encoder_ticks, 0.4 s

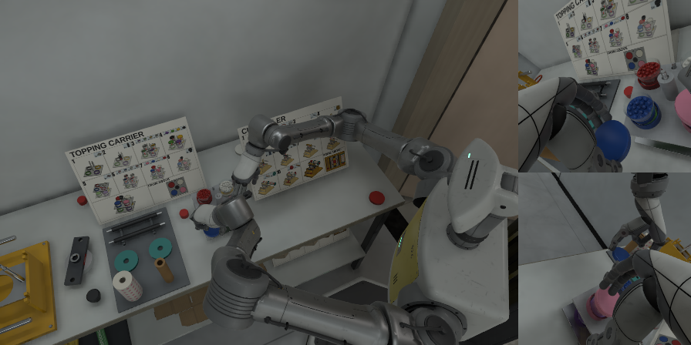R joints 48 47 -35 110 82 -76 -18, 625 -142 158, 1 1 -100, 25 97 1, 66, tips 12 10 134, 26 92 135, 7 92 135, -10 43 71. L joints 107 36 -121 107 50 -48 114, 689 25 144, 1 0 -100, -100 5 -1, 54, tips 12 -11 134, 26 -82 135, 7 -82 135, -11 -44 68. Torso joints 653. Base. Camera 336 480 1203, 22 -55 -81, -93 -36 -1
2595,2584,1651,3294,2984,1186,1848,66,12,10,134,26,92,135,7,92,135,-10,43,71,3262,2462,667,3263,2613,1501,3340,54,12,-11,134,26,-82,135,7,-82,135,-11,-44,68,653,0,0,2048

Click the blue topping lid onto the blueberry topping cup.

2540,2643,1681,3360,3005,1188,1844,66,12,10,134,26,91,135,7,91,135,-10,43,71,3298,2411,686,3166,2713,1600,3175,40,12,-15,134,26,-80,135,7,-80,135,-11,-44,68,653,0,0,2048
